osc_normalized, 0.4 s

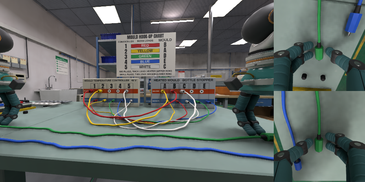R 398 -271 18, 1 -8 -100, 100 6 1, 24, tips 0 -21 146, 12 20 146, -12 20 146. L 408 435 18, 0 9 -100, -100 -3 0, 24, tips 0 21 146, 12 -20 147, -12 -20 146. Base. Camera 182 6 122, 100 6 -5, 6 -100 0

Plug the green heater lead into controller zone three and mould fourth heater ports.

[0.000, 0.000, 0.000, 0.000, 0.000, 0.000, 0.79, 0.000, 0.042, 0.000, 0.000, -0.039, -0.002, 0.000, -0.024, 0.000, 0.000, 0.000, 0.000, 0.000, 0.000, 0.000, 0.80, 0.000, -0.041, 0.000, 0.000, 0.034, -0.001, 0.000, 0.030, 0.000, 0.000, 0.000, 0.000]
